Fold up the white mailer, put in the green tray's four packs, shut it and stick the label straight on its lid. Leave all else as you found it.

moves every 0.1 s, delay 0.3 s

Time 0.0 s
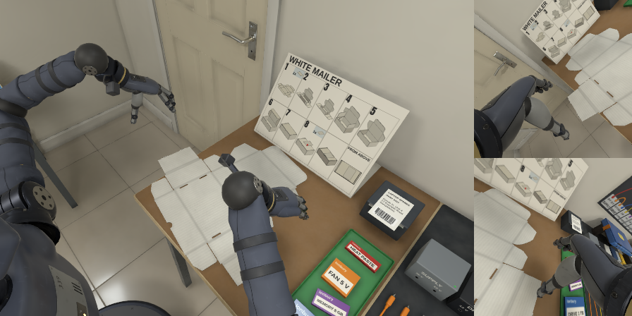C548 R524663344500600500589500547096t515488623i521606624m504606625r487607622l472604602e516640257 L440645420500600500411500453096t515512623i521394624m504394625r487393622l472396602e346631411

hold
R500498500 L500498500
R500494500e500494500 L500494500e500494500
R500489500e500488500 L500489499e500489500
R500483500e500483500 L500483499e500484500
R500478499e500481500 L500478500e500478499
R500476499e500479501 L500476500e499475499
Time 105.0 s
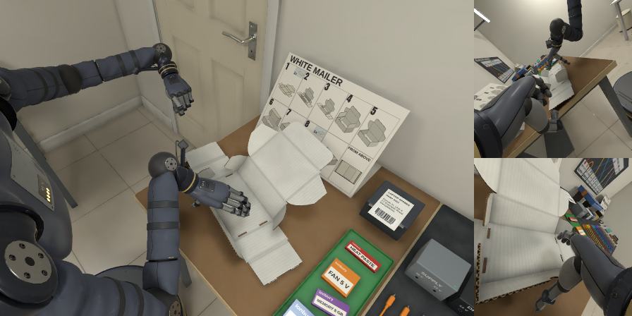C548 R490685366513599498599487490096t515471613i521623613m504623614r488624611l471619590e460671294 L453669448518592464458540581018t516477605i517430606m506456574r490460565l479461559e370635448

hold
hold
hold
L499499500
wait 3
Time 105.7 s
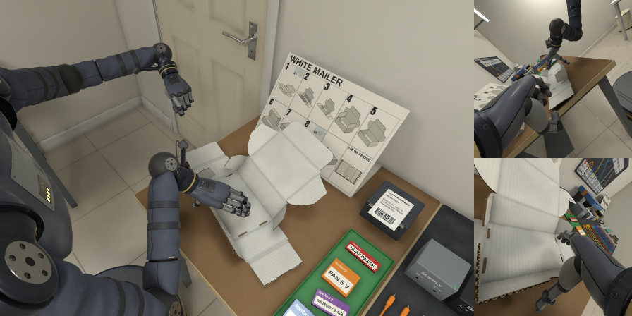C548 R490685366513599498599487490096t515471613i521623613m504623614r488624611l471619590e460671294 L453669448517592465458539582021t517478606i517428608m506456574r490460566l479461560e370635448

Lt500501501i499499502
Lt501506508i498492510
Lt502517516i498480516
Lt499527516i499474513
Lt500526508i501480505
Lt498517501i501491501
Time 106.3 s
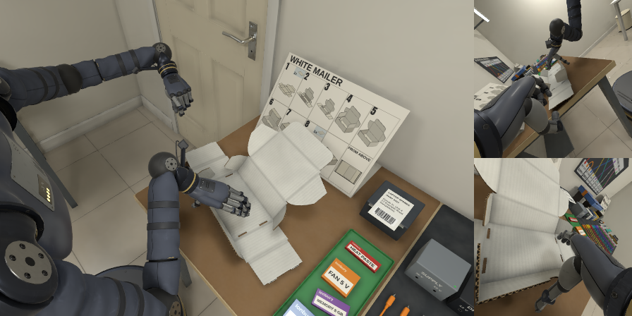C548 R490685366513599498599487490096t515471613i521623613m504623614r488624611l471619590e460671294 L453669448517592465457539582027t517481611i515422615m506456574r490460566l479461560e370635448

Lt498508498i500494499
Li500496499
hold
hold
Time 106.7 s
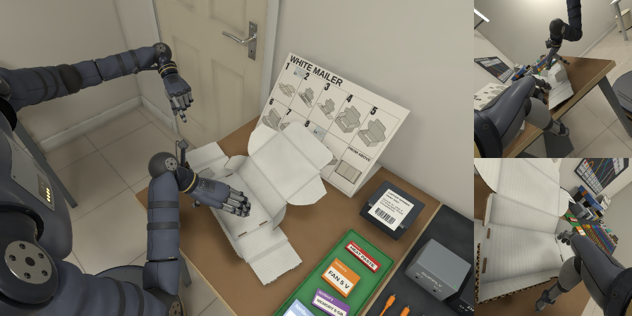C548 R490685366513599498599487490096t515471613i521623613m504623614r488624611l471619590e460671294 L453669448517592465457539582067t517509624i515398625m506456574r490460566l479461560e370635448

Lm500500501
Li502500500m499499511r500501505l500501501
Li504500500m498488532r499499524l502503513
Li505499500m498459546r498474550l499491538
Lm499446538r497443549l493458546
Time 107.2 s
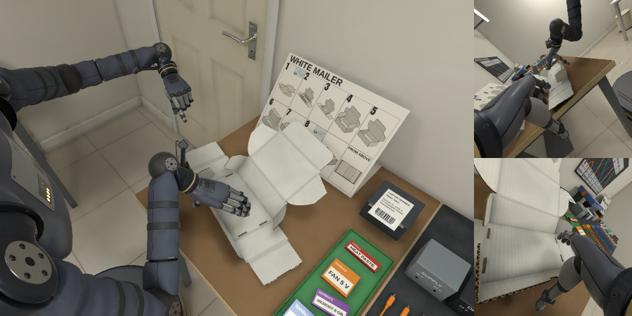C548 R490685366513599498599487490096t515471613i521623613m504623614r488624611l471619590e460671294 L453669448517592465458539582072t515512623i515394624m506457575r490460566l479461560e370635448

Li502497499m500456517r499442529l491438529
Lm500473502r499458505l494447505
Lr500483498l499475494
Lr500492498l501490495
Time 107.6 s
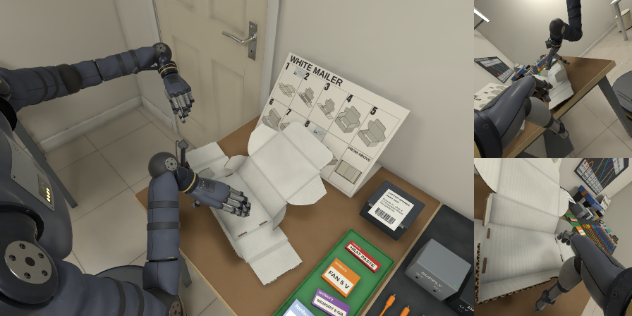C548 R490685366513599498599487490096t515471613i521623613m504623614r488624611l471619590e460671294 L453669448517592465457539582093t515512623i520396625m504412625r487422622l475438607e370635448

Lm500498500
R499493500e491503505 Lt500495501i500501500m500502500r500505500l500501501
R498481499e475507512 Lt500487503i500503501m500504501l500504502
R498473496500496500500i500499500m500499500r500498501l500499501e475506511 Lt500495501i501500500m500504500r500503500l500501501
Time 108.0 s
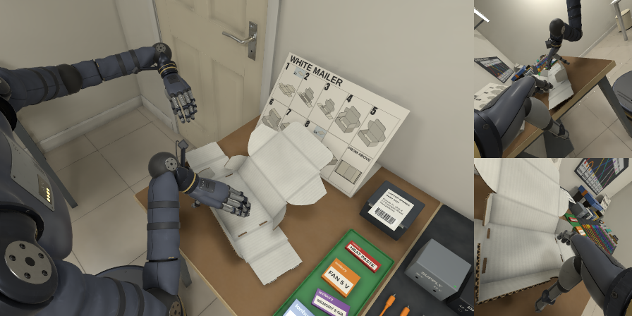C548 R490685366513599498599487490096t515471613i521623613m504623614r488624611l471619590e460671294 L453669448517592465458539582096t515512623i521398625m504395625r487395622l472399604e370635448

R500470491499490501500t500505503i500496502m500498501e489503502 Lt500493501m500502500r500501500l500501501
R504476486499485501500t500503502i500499500m500499500r500496503l501497503e503501491 L504499493502500500500t500498500i500498499
R507487484499482502500t500509504i500496502m500497501 L512498483505500500500t500502500i500497499m500498500r500499500l500499500
R508495483499481502500t500500499i500499501m500498502r500497502 L520497471508499500500t500506500m500499500l500498499e500500500
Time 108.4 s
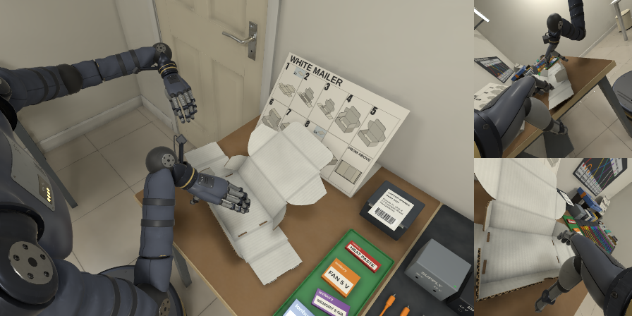C548 R489676365513599499599487495096t515471613i521622613m504623614r488623611l471619590e452673297 L453669448517592465458539582089t515503625i521401626m504398625r487399622l472399604e370635448

R507497484499481502500t500501501i500499502m500497503r500497502l500498502 L527495462510498500500t500506499r500498500e504499500
R506497484499481502500t500501502i500499502m500497503r500496503l500496503 L531494456512498500500t501500500r500501500l500501501
R507497484499481502500i500497503m500495504 L533494454513498500500t500490502i500499500m500502501r500502500
R508497484499480502500t500504502i500495503m500495503r500496503l500496503 L533494454513497500500t500498500i500498499m500503500r500503500
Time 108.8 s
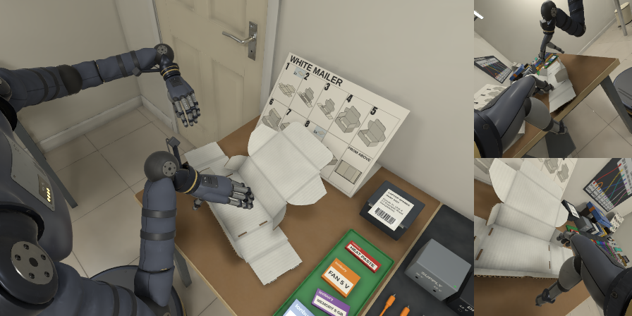C548 R492671358510599500597490521096t515477616i521619615m504620616r488619614l472616593e456674287 L459669439517595473457532584092t515507625i521401626m504397625r487398622l472399604e371635448

R508497484499480502500i500494504m500495503 L532495455513497500500t500499499i500500499m500505500r500504500l500502501
R507497484499481502500t500502501i500494503m500495503r500496502l500496503 L532497455512498500500t500501499i500502500r500505500
R507497485499481503500t500502501i500496503 L532500456511498499500t500498500i500504500m500505500
R507497484499481503500t500502501i500496502m500496502r500496502l500497503 L532504456509499497500t500498500i500504500l500502501
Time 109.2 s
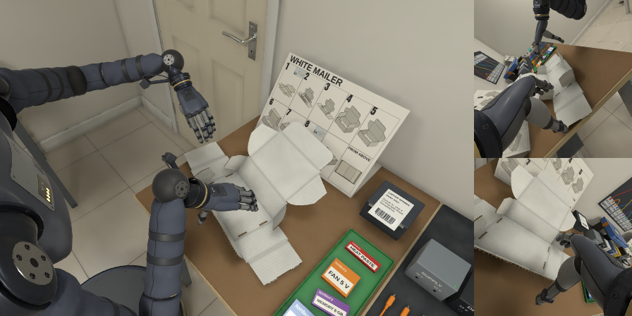C548 R495670351507600501587494548096t515479618i521616618m504615620r488615617l472612597e461672274 L472666421517598492453515587087t515502625i521400626m504400626r487401622l472400605e380636446

R507498483499481502500t500502501i500497502 L530510457507499495500
R507499482499480502500t500504502i500496502m500497502r500497502l500497502 L529515458505500493500t500494500i500501500m500501500l500502501
R507499482499480502500t500503502 L528518458504500492500t500487501i500505501m500504500
R506499481500481502500t500504502i500497501m500498501r500498501l500498501 L525524463504500492500t500499500i500501500m500501500
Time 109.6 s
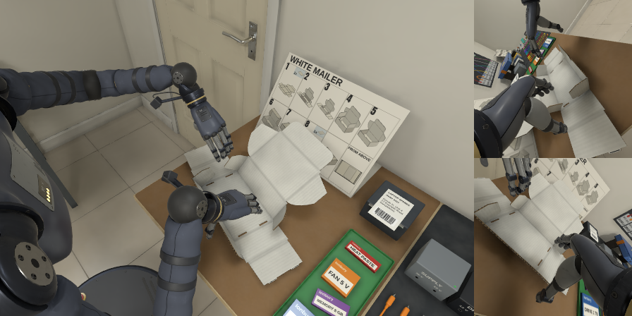C548 R498669345503600500570497571096t515482620i521610622m504610623r488611619l472608600e465668262 L486667403519598507452503588081t515501625i521405626m504405625r487405622l472403606e395638440

R505500480500481501500l500499501 L520533471503500494500t500505499m500499500
R505501478500481501500t500510502i500494502m500496500 L512538482502500496500t500508499m500498500e504515485
R505502477500480501500t500501501i500501500m500499500 L505538493
R505503475500480501500t500506502i500498501m500498501 L500533500
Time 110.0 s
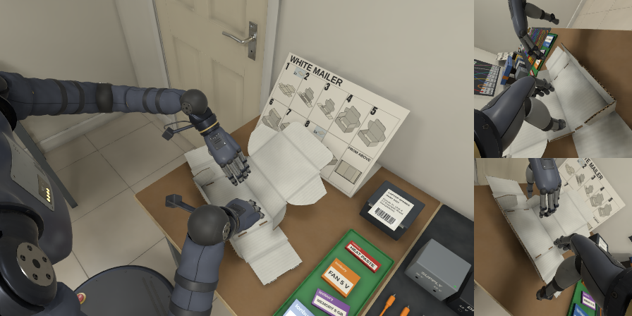C548 R500668337501600500547499588096t515486622i521606624m504607625r488608621l472605601e468662250 L498676386529595513452502587072t515494625i521407626m504407625r487405622l472404607e404644431

R505503475500481500500t500496499i500503499m500502500 L499525501
R505503474500481500500t500497499i500501500 L499520500
R505503474500480500500 L500518500
R505503477499482500500 L499521502
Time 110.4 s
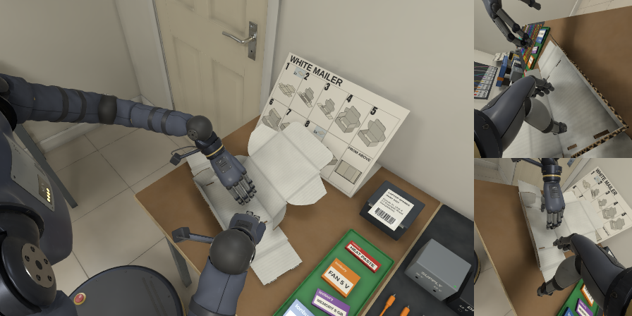C548 R502669327500600500519500598096t515492624i521604625m504605625r488608621l472605602e468655238 L500691383531594515452502587079t515500624i521406626m504406625r487405622l472404607e403649428

R506504483499486501500 Lt502497501i502498500
R506504490499491501500 Lt504496501
R505502496 L501520504500501502500i503497500
Lt505495501i503496499
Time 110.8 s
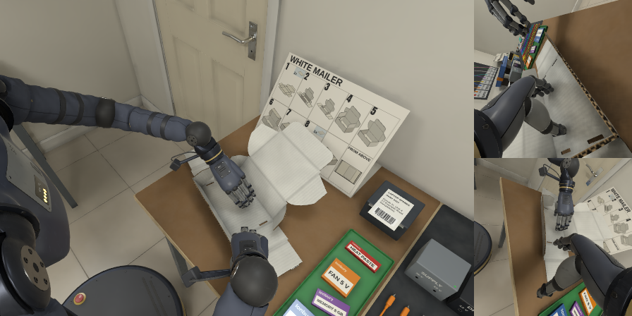C548 R503670316501600500493500600096t515487623i521606624m504607625r488608621l472605602e468649231 L500692382533593514451504587082t512504624i519408626m504406625r487405622l472404607e402650427

Lt505494501i504496499
Lt506493502i504495500
Li505495500
Lt506492502
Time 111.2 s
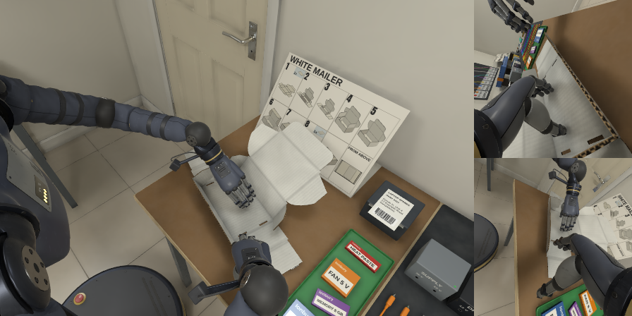C548 R504670314501600500487500599096t515487623i521606624m504607625r488608621l472605602e468648230 L500692382534593515452504588082t512504624i519408625m504406625r487405622l472404607e402650427

R503501502 Lt506492501
L499521503t506492501i505495500
R504501502 Lt506491501
Li505495500
hold
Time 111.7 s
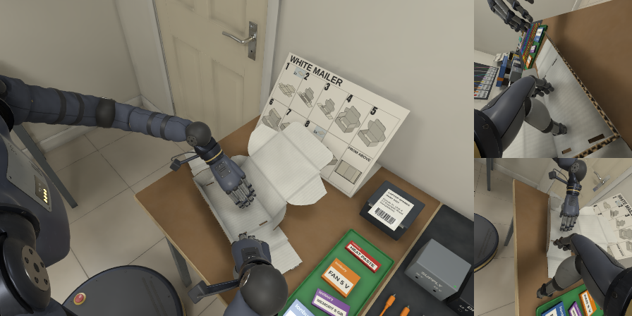C548 R504670314501600500487500599096t515487623i521606624m504607625r488608621l472605602e468648230 L500692382533593515451503587081t514503624i520407625m504406625r487405622l472404607e403649427

Lt506491501
Ri499500500m500493501r500498501
Ri497500500m500467495r500477501l501492504 Lt507491501
Ri495500500m501444473r500446486l503464506
Ri495500500m502449456r502440460l507439486 Li505495499
Ri497500500m500473461r503460447l506447460 Lt507491501
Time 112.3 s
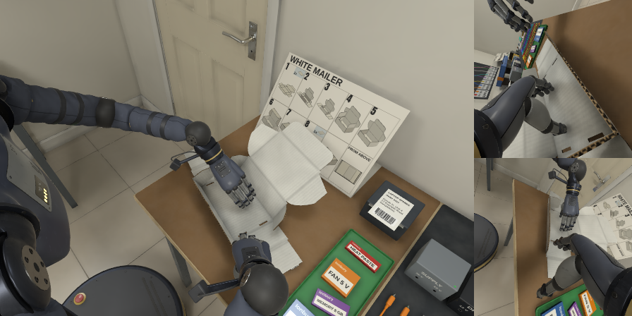C548 R504670314501600500487500599096t515487623i521606624m504602625r488606622l472604602e468648230 L500692383533593515451503587081t514502624i521406626m504406625r487405622l472404607e403649427

Rm501492476r502486460l505473455 Lt507490501
Rl501495474
Rm501499495r500500495
Rl501500498
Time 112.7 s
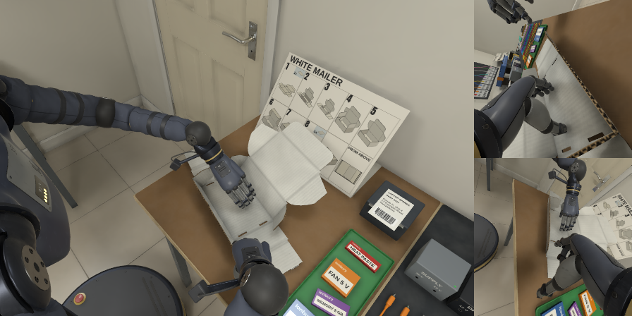C548 R504670314501600500487500599073t515487623i516606624m505545581r490540576l479539579e468648230 L500692383533593516451503587081t515502624i521405625m504406625r487405622l472404607e403649427

Rl500500498 Li504496500
Rl500500498
Rl500500498 Lt507490502i504497500
hold
hold
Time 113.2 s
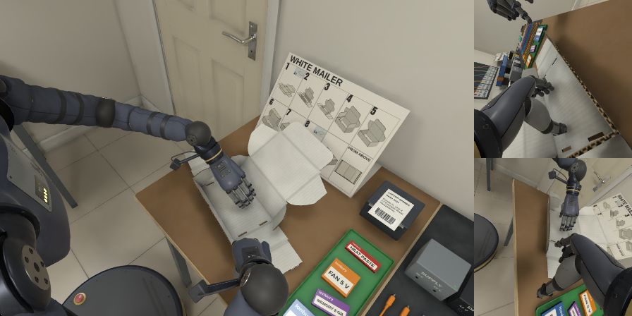C548 R504670314501600500487500599072t515487623i515605624m507543574r490540566l479538562e468648230 L500692383533593515451503587081t515501624i521405626m504406625r487405622l472404607e403649427

Rl500501499 Lt508489501
Lt507491501i503497499
Lt502494501i501501500m500501500
Lt501490501i500504501m500502500
Lt501491501i500504501
Lt502492501i501502501
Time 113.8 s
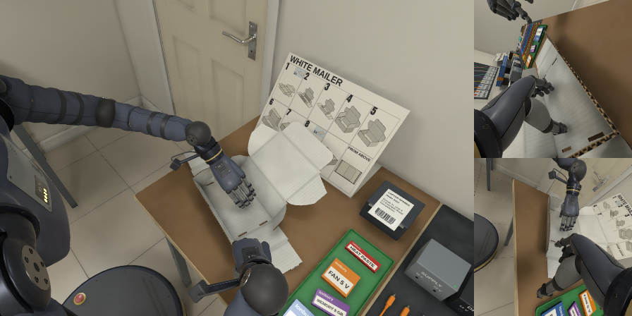C548 R504670314501600500487500599072t515487623i515605624m507543574r490540566l479539560e468648230 L500692383533593516451503587081t514502624i521406625m504406625r487405622l472404607e403649427

Lt503493501
hold
Lt503493501i502500500m500499500
Lt503493501
hold
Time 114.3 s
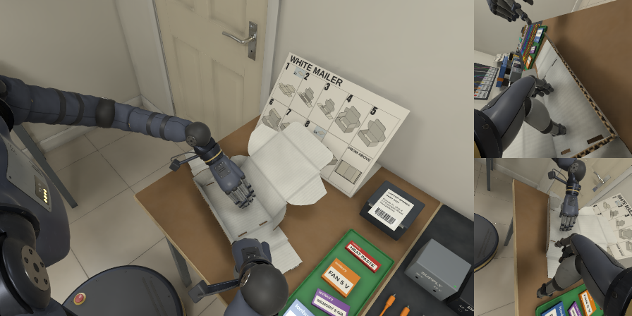C548 R504670314501600500487500599072t515487623i515605624m507543574r490540566l479539560e468648230 L500692382533593515452504588081t512504624i518408625m504407625r487405622l472404607e402650427

Lt503494501
Lt503495501
Li503499500
hold
hold
Lt503496501
Lm500499500
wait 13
R492513504500495501500
R482526505500492501500e486511500
R486535504500494501500
R497536502
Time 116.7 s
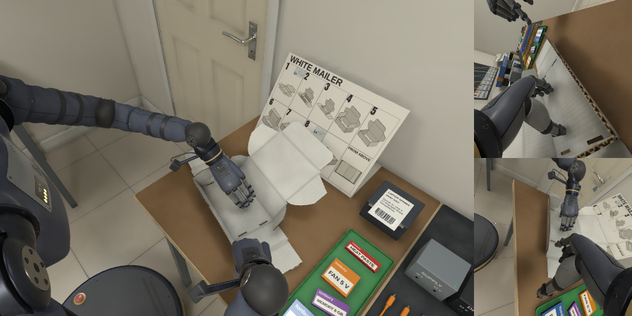C548 R504670314501600500487500599072t515487623i515605624m507543574r490540566l479539560e468648230 L500692382533593515452503587082t512504624i518408625m504406625r487405622l472404607e402650427

R503525502
R505510503
R515500508
R525497514
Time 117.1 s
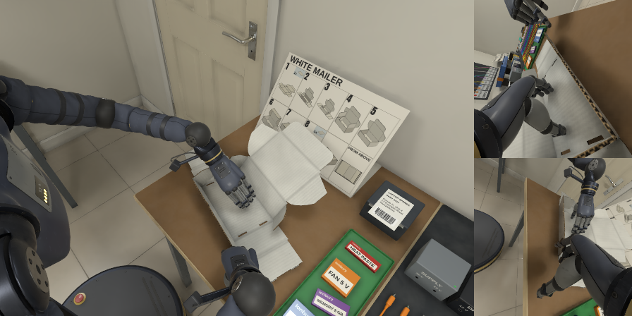C548 R498684315500600500479500598072t515487623i515604624m507543574r490540566l479539560e462652231 L500692382533593515452504587082t512504624i518408625m504406625r487405622l472404607e403650427

R527495521
R522494526
R515496530
R509500533i499504499
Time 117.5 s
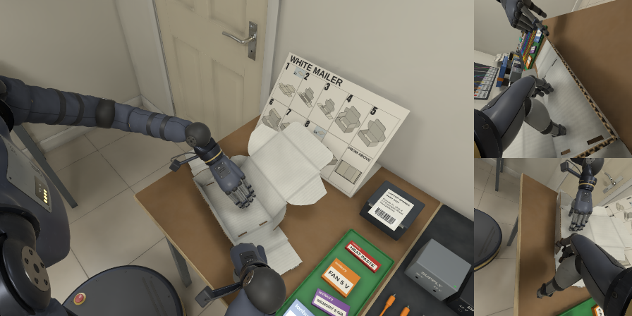C548 R505683320500600500479500598071t515487623i516604624m507543574r490540566l479539560e468654237 L500692382533593515452504587082t512504624i518408625m504406625r487405622l472404607e402650427

R502506534i499505498
R495510532
R486511526i500505498e494512517
R478511520
